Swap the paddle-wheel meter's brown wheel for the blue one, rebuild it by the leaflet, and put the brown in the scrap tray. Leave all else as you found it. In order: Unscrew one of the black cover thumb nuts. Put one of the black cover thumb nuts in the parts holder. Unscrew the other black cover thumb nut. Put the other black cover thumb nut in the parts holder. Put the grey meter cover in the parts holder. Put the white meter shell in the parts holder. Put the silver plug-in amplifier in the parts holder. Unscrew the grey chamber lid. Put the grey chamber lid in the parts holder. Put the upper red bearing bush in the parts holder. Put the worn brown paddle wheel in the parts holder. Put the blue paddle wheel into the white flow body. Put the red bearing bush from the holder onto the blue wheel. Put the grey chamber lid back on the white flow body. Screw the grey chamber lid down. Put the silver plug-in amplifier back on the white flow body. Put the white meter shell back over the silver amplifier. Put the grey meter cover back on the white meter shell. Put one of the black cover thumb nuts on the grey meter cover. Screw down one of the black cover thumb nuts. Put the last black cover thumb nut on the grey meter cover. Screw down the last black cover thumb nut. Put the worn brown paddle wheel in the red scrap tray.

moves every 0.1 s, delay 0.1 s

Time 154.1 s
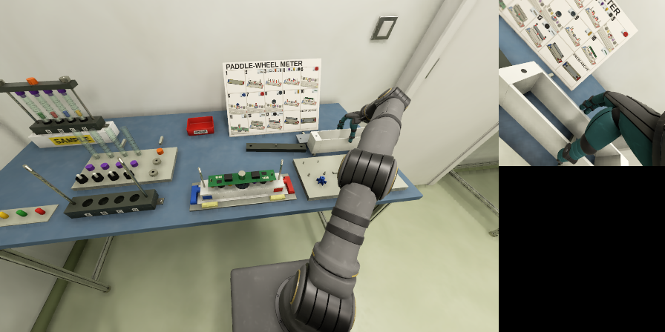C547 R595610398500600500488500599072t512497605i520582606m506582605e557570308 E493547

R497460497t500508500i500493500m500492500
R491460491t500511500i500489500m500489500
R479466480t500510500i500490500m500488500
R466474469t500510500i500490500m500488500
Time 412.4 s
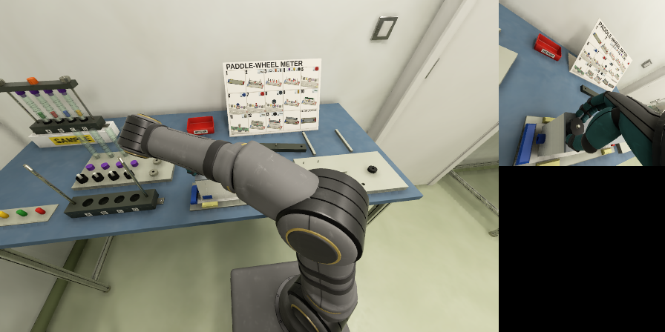C547 R464598339500600500542500591029t513518604i520560605m505559605e524549274 E493547

R501499501500506500500t500498500i500496500m500496500
R501500501500521501500i500496500m500501500
R500500501500537501500i500496500m500501500
R500500500500548500500i500498500
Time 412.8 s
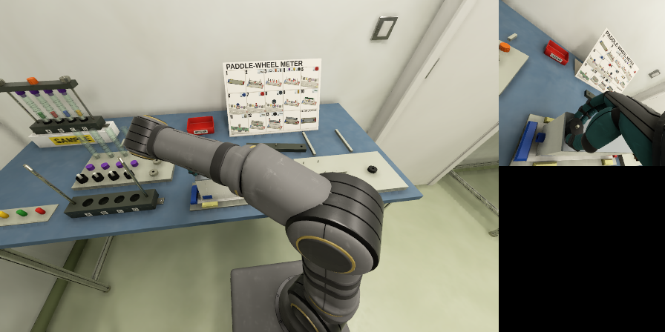C547 R464598339500600500548500588027t513517604i520556605m505557605e521550276 E493547

R501500500500550500500t500507499i500498499m500496499
R501500500500544499500t501514497i499495498m500492497
R501500500500528500500t502519495i499492497m500490496
R501500500t502517496m499490497
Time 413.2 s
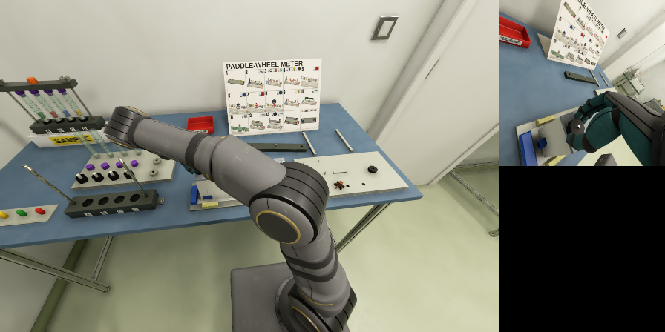C547 R464598339500600500587500550023t512520604i520555605m506557605e510556285 E493547

Rt503515497i499493499
Rt504516496i498493498m499489496
hold
Rt503512497i499495498m500492497
Rt501504499i500498499m500497499
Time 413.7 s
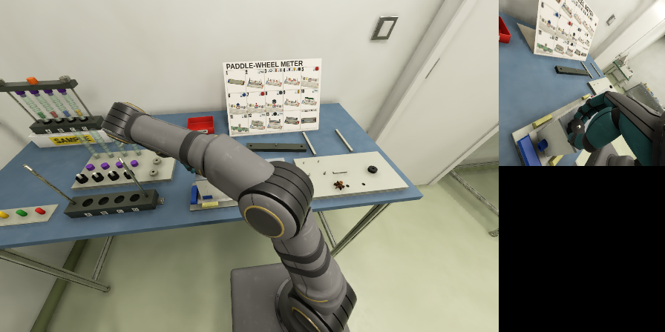C547 R464598339500600500590500544026t511519604i521556605m505558605e509556286 E493547

Rt500499500i500501500m500501500
Rt500499500m500501500
Rt500498500i500502500m500502500
Rt500498500i500502500m500502500
Rt501495500i500507500m500506500
Ri500508501m500505500
Rt502498501i499506501
Rm500501500
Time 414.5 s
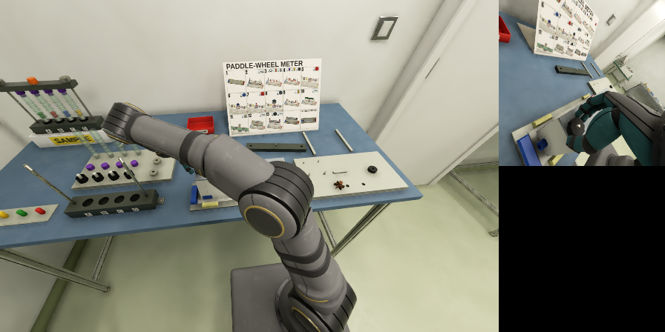C547 R464598339500600500590500544036t511515604i521563605m505563605e509556286 E493547

hold
hold
R501495500
R501489500t500498500i500501500m500502500
R503480501
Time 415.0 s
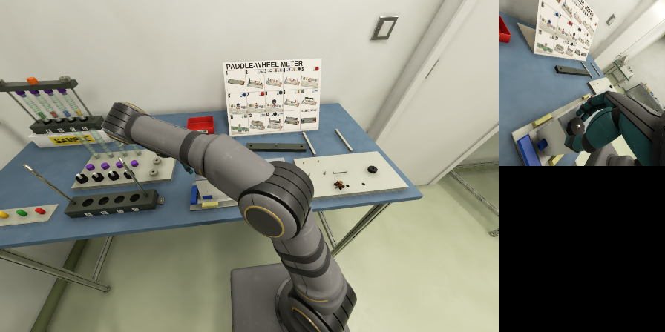C547 R464597339500600500590500544036t512515605i520564606m505564605e509556286 E493547

R507476504500499500500
R520479510500493500500
R533487517500487500500
R547494522500481500500
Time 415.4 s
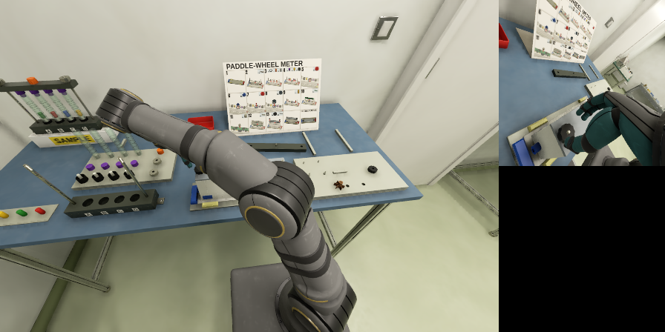C547 R467590341500600500588500547039t512513605i520565606m505566605e513554284 E493547

R554498526500478500500
R557500528500476500500
R559500529500476500500
R559500528500476500500
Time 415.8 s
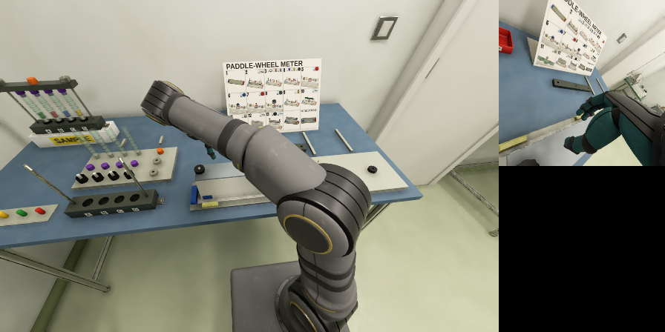C547 R485590349500600500573500568040t512513605i520565606m505566605e526548275 E493547

R559500528500476500500
R559500528500476500500
R558500528500477500500
R559500527501477500500
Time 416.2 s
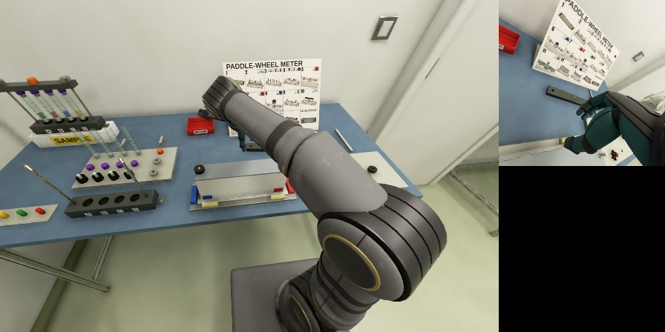C547 R505590359500600499551501586040t512513605i520565606m505566605e534547267 E493547

R559501524501476500500
R561503520501476500500
R563506514500477500500
R566509508500478500500
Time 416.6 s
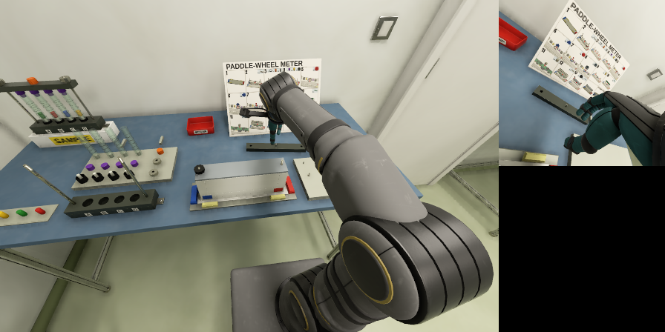C547 R527591367499600500522501598040t512513605i520565606m505566605e537547264 E493547

R567510502500479500500
R568512498501480499500
R567513496501480499500
R567514495500480499500
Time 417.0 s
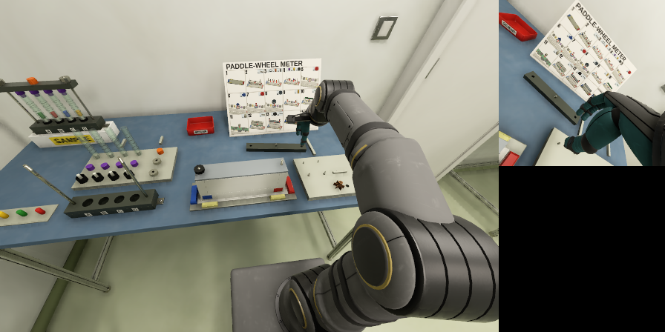C547 R547594367499600500501500600040t512513605i520565606m505566605e539547264 E493547

R567513495500479500500
R567513494500479500500
R568513495501479500500
R567513495501479499500e505515560
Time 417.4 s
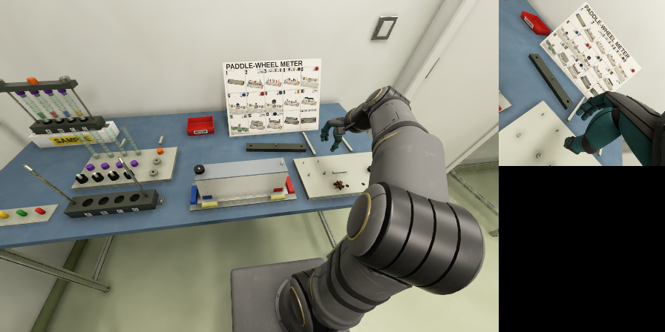C547 R570599365499600499477500597040t512513605i520565606m505566605e539548276 E493547

R567513495500479499500
R567513495500479499500
R566514495500480500500
R561518495500481500500
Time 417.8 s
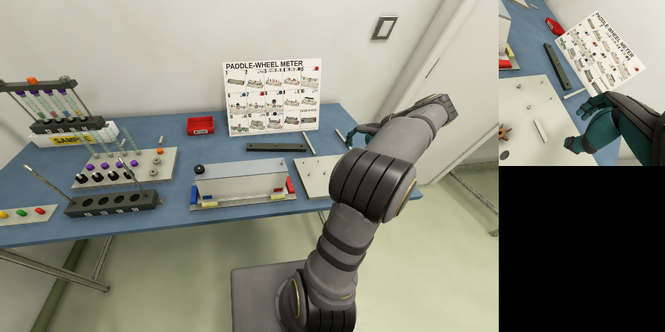C547 R593603363500600500454501589040t512513605i520565606m505566605e548557297 E493547

R552523496500483500500
R537528497500488500500
R522531498
R509527499
